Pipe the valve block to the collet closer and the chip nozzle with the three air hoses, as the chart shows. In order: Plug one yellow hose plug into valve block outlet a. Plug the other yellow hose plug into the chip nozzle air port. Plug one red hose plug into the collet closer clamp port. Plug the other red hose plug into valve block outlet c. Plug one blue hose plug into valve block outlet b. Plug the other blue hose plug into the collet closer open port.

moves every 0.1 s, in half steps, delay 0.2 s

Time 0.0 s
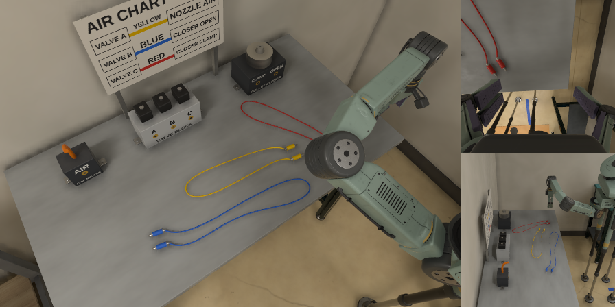C561 R618695396500600500587500550120e556645332

hold
B501501500
B504505501
B507511501
B511517502
B515522502
B518526503
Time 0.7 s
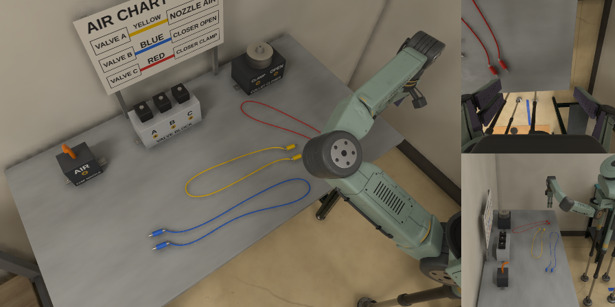C561 R616695397500600500587500550120e554645332

B521530504
B524535504
B526539504
B527540504
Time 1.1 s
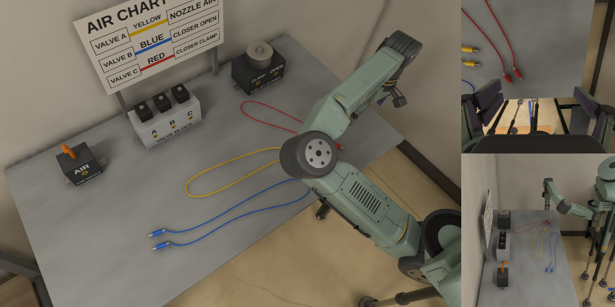C561 R602695397500600500586500551120e540645332

B529542505
B530544505
B530545505
B530545505
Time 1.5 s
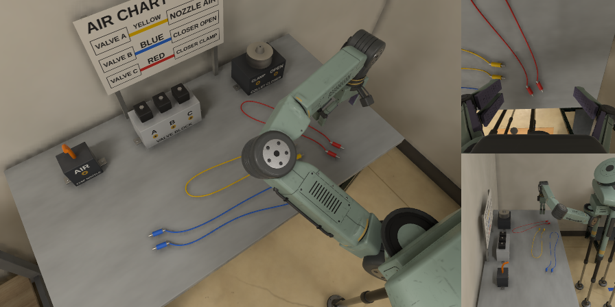C561 R580695398500600500585500552120e519645332

B530544505
B529542505
B527539505
B525536504
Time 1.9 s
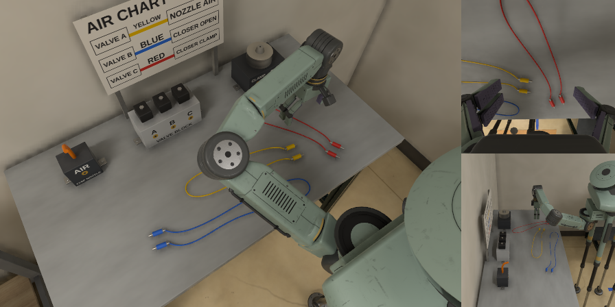C561 R555695398500600500585500553120e495645331

B522533504
B520530504
B517525503
B514520502
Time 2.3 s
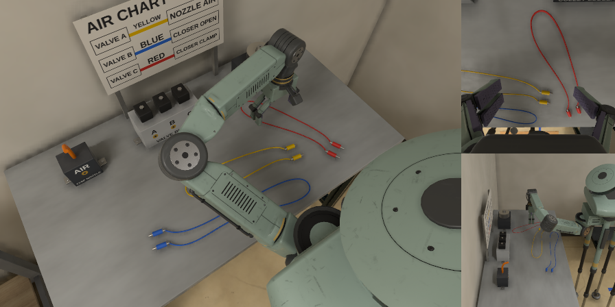C561 R534695399500600500584500554120e475645331

B510514501
B506509501
hold
hold
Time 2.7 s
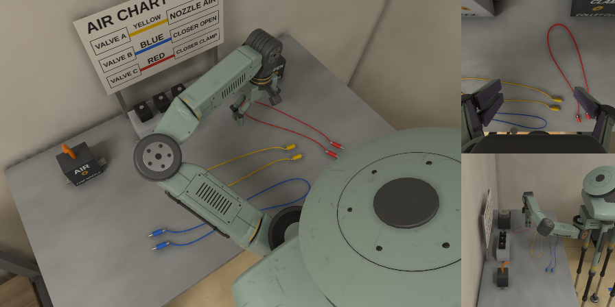C561 R522695399500600500584500555120e464645330

hold
hold
hold
R508504497500518500460
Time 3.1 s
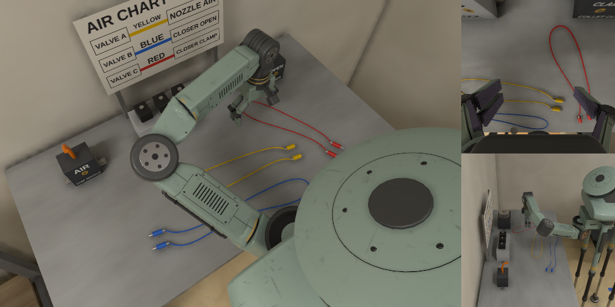C561 R521695399500600500584500555120e463645330

R517506492500538500460
R528512488500560500460
R535514482500578500460
R539518479500592500460
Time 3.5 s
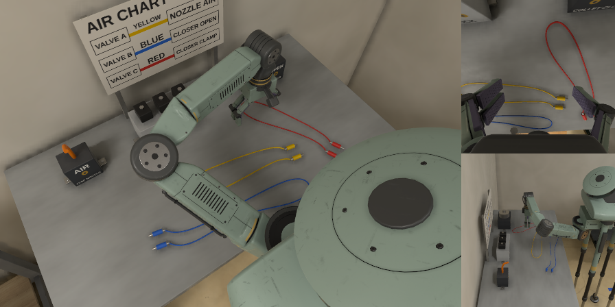C561 R522695398500600500588500548117e463647331

R543518478500600500460
R543518478500602500460
R545518478500604500460e510534534
R545520478498598500460
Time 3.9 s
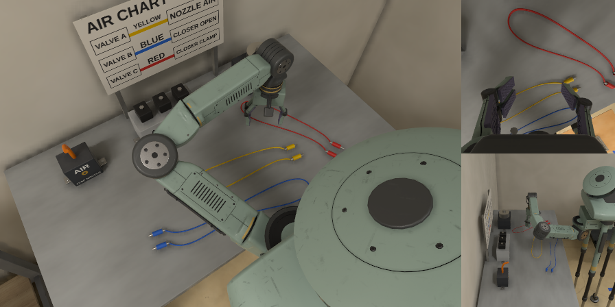C561 R530699394500600500598500482080e462655337

R548520476500590500500
R547518478500570500500e517546541
R543516480500550500500e526598560
R532516484498530500500e531606559
